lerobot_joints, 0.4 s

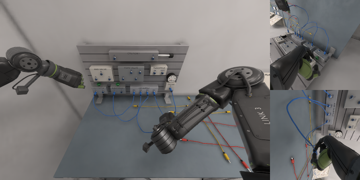R joints 102 22 -126 141 48 -113 90, 353 -204 978, 12 -74 -66, 98 21 -5, 2, tips 18 34 106, 19 58 108, 6 45 64, -10 43 56, -22 41 51. L joints 109 71 -92 108 94 -66 -82, 517 328 1144, 73 29 -62, 7 86 50, 13, tips 18 -27 107, 17 -67 108, 6 -44 75, -10 -40 66, -21 -39 60. Torso joints 460. Base. Head 0 40. Camera 108 2 1438, 76 0 -65, 0 -100 0
{"right_j1.pos": 102.1, "right_j2.pos": 22.5, "right_j3.pos": -126.0, "right_j4.pos": 140.7, "right_j5.pos": 48.2, "right_j6.pos": -112.7, "right_j7.pos": 90.3, "right_grip.pos": 2, "right_thumb_x.pos": 17.5, "right_thumb_y.pos": 33.8, "right_thumb_z.pos": 106.1, "right_index_x.pos": 18.9, "right_index_y.pos": 57.7, "right_index_z.pos": 108.2, "right_middle_x.pos": 6.4, "right_middle_y.pos": 44.5, "right_middle_z.pos": 63.5, "right_ring_x.pos": -10.1, "right_ring_y.pos": 43.0, "right_ring_z.pos": 56.0, "right_little_x.pos": -22.2, "right_little_y.pos": 41.4, "right_little_z.pos": 51.4, "left_j1.pos": 108.8, "left_j2.pos": 71.4, "left_j3.pos": -91.9, "left_j4.pos": 108.2, "left_j5.pos": 94.1, "left_j6.pos": -65.9, "left_j7.pos": -82.0, "left_grip.pos": 13, "left_thumb_x.pos": 17.5, "left_thumb_y.pos": -27.3, "left_thumb_z.pos": 106.6, "left_index_x.pos": 17.3, "left_index_y.pos": -66.8, "left_index_z.pos": 107.8, "left_middle_x.pos": 6.4, "left_middle_y.pos": -43.7, "left_middle_z.pos": 74.5, "left_ring_x.pos": -9.8, "left_ring_y.pos": -40.2, "left_ring_z.pos": 66.4, "left_little_x.pos": -21.0, "left_little_y.pos": -39.0, "left_little_z.pos": 59.6, "t1.pos": 460.0, "forward.pos": 0.0, "left.pos": 0.0, "turn_left.pos": 0.0, "pan.pos": 0.0, "tilt.pos": 40.1}

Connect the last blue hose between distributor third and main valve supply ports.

{"right_j1.pos": 107.8, "right_j2.pos": 22.1, "right_j3.pos": -123.3, "right_j4.pos": 140.9, "right_j5.pos": 45.6, "right_j6.pos": -104.4, "right_j7.pos": 78.0, "right_grip.pos": 0, "right_thumb_x.pos": 18.4, "right_thumb_y.pos": 37.9, "right_thumb_z.pos": 104.2, "right_index_x.pos": 19.7, "right_index_y.pos": 52.6, "right_index_z.pos": 105.3, "right_middle_x.pos": 6.3, "right_middle_y.pos": 44.9, "right_middle_z.pos": 64.0, "right_ring_x.pos": -10.2, "right_ring_y.pos": 43.2, "right_ring_z.pos": 55.7, "right_little_x.pos": -21.9, "right_little_y.pos": 41.4, "right_little_z.pos": 51.7, "left_j1.pos": 108.8, "left_j2.pos": 71.4, "left_j3.pos": -91.9, "left_j4.pos": 108.2, "left_j5.pos": 94.1, "left_j6.pos": -65.9, "left_j7.pos": -82.0, "left_grip.pos": 14, "left_thumb_x.pos": 17.6, "left_thumb_y.pos": -26.8, "left_thumb_z.pos": 107.0, "left_index_x.pos": 17.3, "left_index_y.pos": -66.8, "left_index_z.pos": 107.8, "left_middle_x.pos": 6.4, "left_middle_y.pos": -43.7, "left_middle_z.pos": 74.7, "left_ring_x.pos": -9.9, "left_ring_y.pos": -40.3, "left_ring_z.pos": 66.1, "left_little_x.pos": -20.7, "left_little_y.pos": -39.0, "left_little_z.pos": 60.0, "t1.pos": 460.2, "forward.pos": 0.1, "left.pos": 0.1, "turn_left.pos": 0.0, "pan.pos": 0.0, "tilt.pos": 40.1}
